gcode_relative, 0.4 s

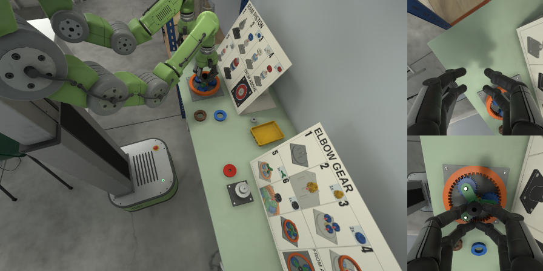R 510 78 75, 0 0 -100, 100 0 0, 24, tips 18 -21 147, 18 19 147, -18 7 144, -18 -7 143. L 488 271 97, 0 0 -100, 82 -57 0, 32, tips 18 24 147, 18 -24 147, -18 -24 147, -18 23 147. Base. Camera 288 -534 727, 16 44 -88, 95 -32 1

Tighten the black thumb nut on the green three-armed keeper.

T1 G91 G1 X11.9 Y6.4 Z0.7 A0.1 B-0.3 C43.0 S34.1
T1 M100 (thumb) 0.1 -6.7 0.4
T1 M100 (index) 0.0 6.0 0.3
T1 M100 (middle) 0.0 8.7 1.6
T1 M100 (ring) 0.0 -8.7 1.5
T2 G91 G1 X0.1 Y0.3 Z-0.1 A0.0 B0.0 C0.0 S32.0
